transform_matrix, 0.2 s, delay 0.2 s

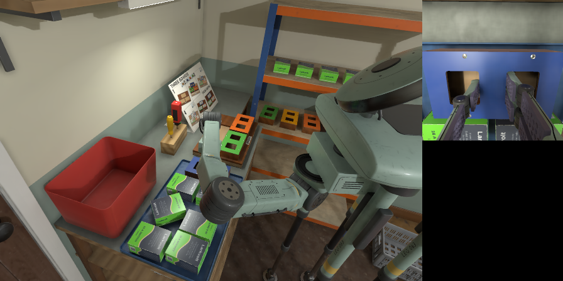R 562 -205 68, 0 0 -100, -94 33 0, 35. Base. Camera 588 548 788, -3 -80 -60, -100 -1 6
matrix: -0.333 -0.943 0.001 0.562 -0.943 0.333 0.005 -0.205 -0.005 0.001 -1.000 0.068; gripper: 0.035
base: 0.000 0.000 0.000

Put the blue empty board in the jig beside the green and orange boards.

matrix: -0.439 -0.899 0.004 0.559 -0.899 0.439 0.006 -0.230 -0.007 -0.001 -1.000 0.148; gripper: 0.000
